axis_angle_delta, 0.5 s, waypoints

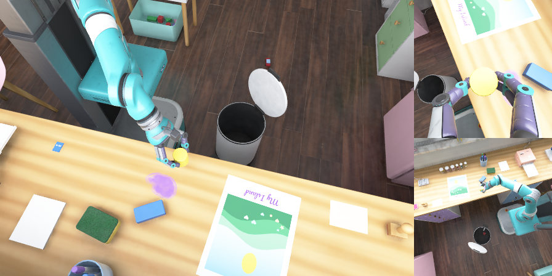R 423 -356 853, 53 -22 -82, -38 -93 0, 32, tips 0 -23 122, 10 24 123, -10 23 123. Camera 567 -617 1516, -12 44 -89, 97 25 0

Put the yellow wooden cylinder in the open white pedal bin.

position: 1.2 2.3 0.3; rotation: 0.11 0.08 0.99 1.0; gripper: 1.8; thumb: 0.0 2.0 -0.7; index: 0.0 -1.6 -0.4; middle: 0.0 -1.6 -0.4
